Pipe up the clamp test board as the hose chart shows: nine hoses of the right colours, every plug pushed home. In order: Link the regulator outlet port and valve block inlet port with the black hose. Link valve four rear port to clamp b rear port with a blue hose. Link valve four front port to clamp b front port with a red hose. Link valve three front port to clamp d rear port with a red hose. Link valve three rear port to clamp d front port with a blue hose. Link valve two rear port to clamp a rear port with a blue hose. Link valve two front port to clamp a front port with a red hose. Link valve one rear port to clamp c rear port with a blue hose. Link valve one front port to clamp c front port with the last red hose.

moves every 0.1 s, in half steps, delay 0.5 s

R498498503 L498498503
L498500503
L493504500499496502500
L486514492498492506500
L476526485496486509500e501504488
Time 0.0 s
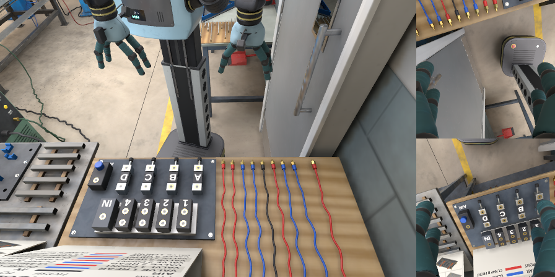C550 R432594401499600500595501469112t519434631i519566631m481566631r481434631e368550442 L519599397500600500405500531111t519566631i519434631m481434631r481566631e561550461

L465540480496478517500e499504484
L454552475495470521500e500504483
L445564471493464527500e499508477
L434574468494456533500e500510476
L424582469498448538500e501514471
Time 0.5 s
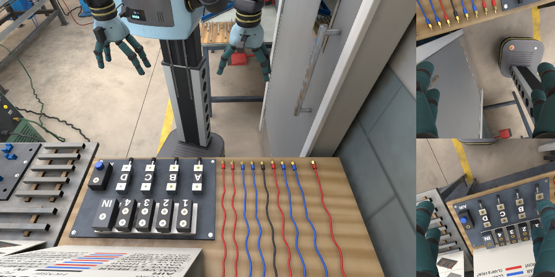C550 R432594401499600500595501469112t519434631i519566631m481566631r481434631e368550442 L517601396498600500404498528111t519566631i519434631m481434631r481566631e561550460

L416588473500438544500e499518467
L411594477506430551500e500522468
L409596483510422559500e499524470
L409596490517416563500e499528467
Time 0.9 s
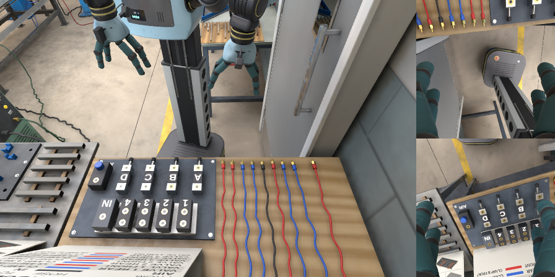C550 R432594401499600500595501469112t519434631i519566631m481566631r481434631e368550442 L509610391486599496402487511111t519566631i519434631m481434631r481566631e561551457

L413592498522408569500e498534469
L421586505530402575500e499538470
L431578515537396580500e502544477
L445566520544394587500e498550479
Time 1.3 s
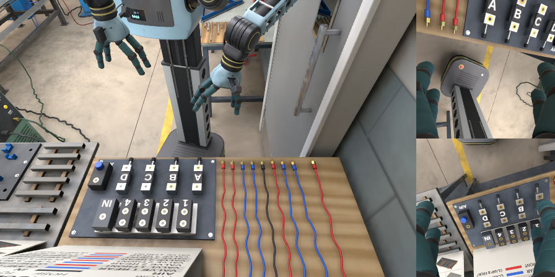C550 R432594401499600500595501469112t519434631i519566631m481566631r481434631e368550442 L495626386464593489411462475111t519566631i519434631m481434631r481566631e561554451

L455548522546392594500e502558484
L467520516544390604500e501568491
L476484495538390615500e503580500
L487436466528388630500e503598507
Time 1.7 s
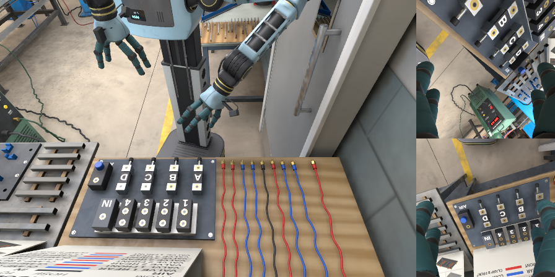C550 R432594401499600500595501469112t519434631i519566631m481566631r481434631e368550442 L480641385439575475457442431111t519566631i519434631m481434631r481566631e561560446

L511388436512384643500e497614518
L551352414496376651500e489634529
L609344415486364654500e478648541
L668368440486354654500e461656551
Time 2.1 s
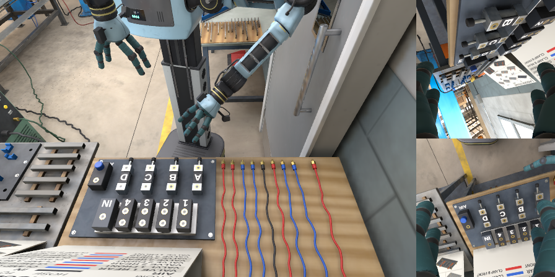C550 R432594401499600500595501469112t519434631i519566631m481566631r481434631e368550442 L472648386429547448538463415111t519566631i519434631m481434631r481566631e561569442

L708420483491348651500e446658560
L712488522504352643500e431654566
R499500504 L683548549521368633500e415642568
L635588559535392627500e405626562
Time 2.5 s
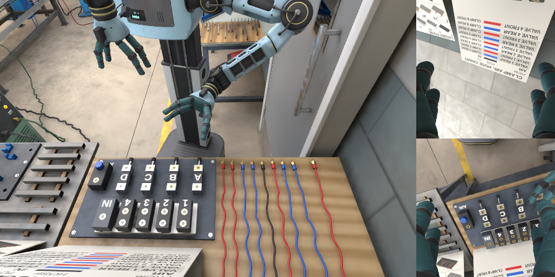C550 R432594401499600500595501469112t519434631i519566631m481566631r481434631e368550442 L476628374460502408588527462111t519566631i519434631m481434631r481566631e561586444

L584606554540418624500e400608554
L540608543535440620500e402590546
L509598536529458616500e403572540
L488582531520468607500e410556534
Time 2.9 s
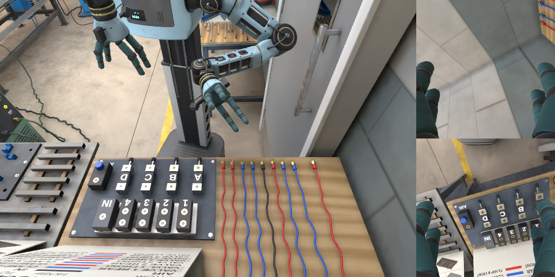C550 R432594401500600501595501469112t519434631i519566631m481566631r481434631e368550442 L506615368537498407549585518111t519566631i519434631m481434631r481566631e554610453

L479566529514474598500e416544532
L473550528508478589500e423534529
L472538526503480578500e433528526
L473526525502482567500e439520523
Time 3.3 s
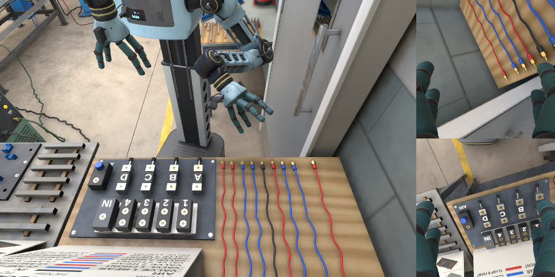C550 R432594402499600500595501469112t519434631i519566631m481566631r481434631e368551442 L525635378557561445457579543111t519566631i519434631m481434631r481566631e539629464

L477518523500484556500e450516519
L480512518499488546500e458510514
L485508514499490533500
L490502510499494522500
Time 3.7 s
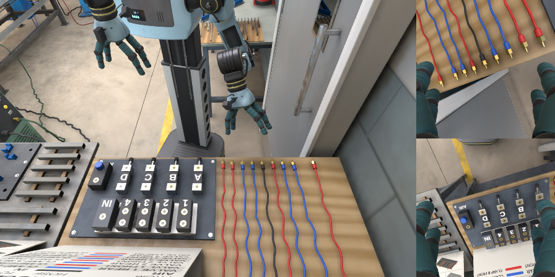C550 R432594402499600500595501469112t519434631i519566631m481566631r481434631e368550442 L521647383519588457415537538111t519566631i519434631m481434631r481566631e524637470

hold
hold
hold
L499500502500500500500
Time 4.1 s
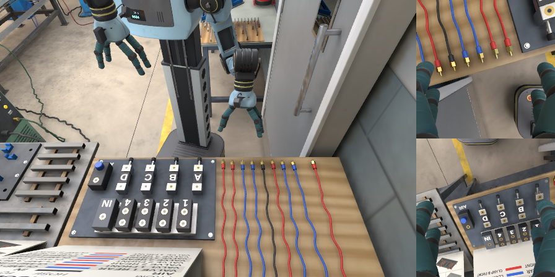C550 R432594402499600500595501469112t519434631i519566631m481566631r481434631e368551442 L517651386493590458405507530111t519566631i519434631m481434631r481566631e515640474

hold
B501501499
B504508495
B509519488
B515530481
L508504496 B521539475
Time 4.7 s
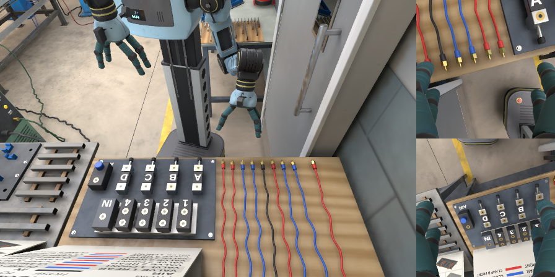C550 R432594401499600500595501469112t519434631i519566631m481566631r481434631e368550442 L516651387487590457404500528111t519566631i519434631m481434631r481566631e512641475

B525547470
B528553466
B529555464
B529555464
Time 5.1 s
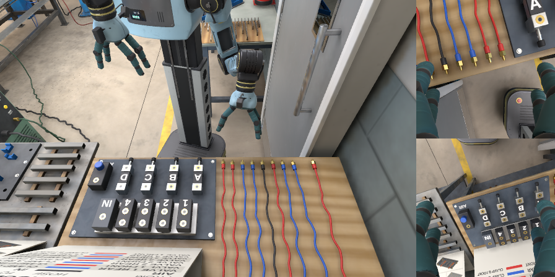C550 R432594400500600500595500468112t519434631i519566631m481566631r481434631e370550441 L516650384487589457405501530111t519566631i519434631m481434631r481566631e515641471

B527552466
B525547470
B521539475
B515530481
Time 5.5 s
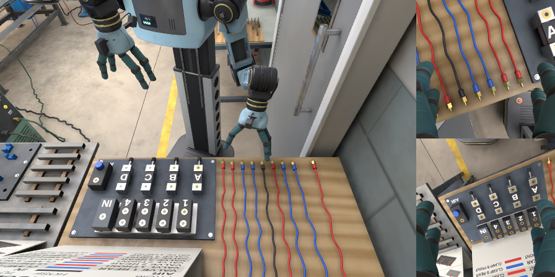C550 R439594385500600500591501460112t519434631i519566631m481566631r481434631e380551432 L521651361483590459408500538111t519566631i519434631m481434631r481566631e526641450

B509519488
hold
hold
hold
